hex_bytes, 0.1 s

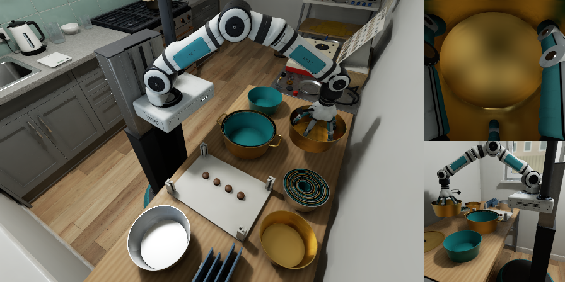R 427 671 669, 0 100 1, 73 -1 69, 158, tips 0 -96 140, 87 -28 147, 53 73 147, -54 73 148, -89 -29 147. Base. Camera 835, -2 74 67, 100 3 0

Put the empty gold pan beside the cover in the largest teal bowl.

8FD7757DF800800800000800800800800800800800800800800800800800800800800800800
